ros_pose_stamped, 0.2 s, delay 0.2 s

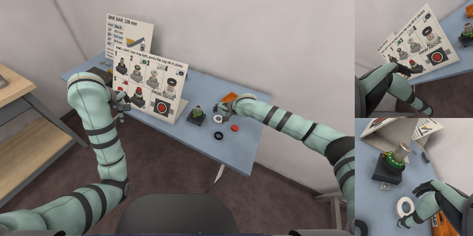R 538 -217 895, 0 0 -100, 94 35 0, 67, tips 13 -1 105, 18 79 105, 3 79 106. L 432 193 1064, 0 0 -100, -100 0 0, 81, tips 13 10 103, 18 -89 104, 3 -90 105. Base. Head 0 50. Camera 91 -1 1462, 61 0 -79, 0 -100 0
right_pose: {position: {x: 0.5377, y: -0.2170, z: 0.8949}, orientation: {x: -0.569, y: -0.822, z: 0.000, w: 0.003}}
right_gripper: {position: 0.0674}
right_thumb: {thumb_x: 0.0130, thumb_y: -0.0009, thumb_z: 0.1047}
right_index: {index_x: 0.0180, index_y: 0.0789, index_z: 0.1053}
right_middle: {middle_x: 0.0032, middle_y: 0.0793, middle_z: 0.1058}
left_pose: {position: {x: 0.4320, y: 0.1927, z: 1.0643}, orientation: {x: 0.707, y: -0.707, z: -0.001, w: 0.001}}
left_gripper: {position: 0.0806}
left_thumb: {thumb_x: 0.0127, thumb_y: 0.0103, thumb_z: 0.1033}
left_index: {index_x: 0.0178, index_y: -0.0890, index_z: 0.1043}
left_middle: {middle_x: 0.0034, middle_y: -0.0895, middle_z: 0.1052}
base: {forward: 0.0000, left: 0.0000, turn_left: 0.000}
head: {pan: -0.002, tilt: 0.873}

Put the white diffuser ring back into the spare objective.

right_pose: {position: {x: 0.5379, y: -0.2181, z: 0.8917}, orientation: {x: -0.569, y: -0.822, z: -0.001, w: 0.003}}
right_gripper: {position: 0.0632}
right_thumb: {thumb_x: 0.0131, thumb_y: 0.0013, thumb_z: 0.1047}
right_index: {index_x: 0.0179, index_y: 0.0766, index_z: 0.1053}
right_middle: {middle_x: 0.0032, middle_y: 0.0774, middle_z: 0.1053}
left_pose: {position: {x: 0.4320, y: 0.1927, z: 1.0643}, orientation: {x: 0.707, y: -0.707, z: -0.001, w: 0.000}}
base: {forward: -0.0001, left: 0.0000, turn_left: 0.000}
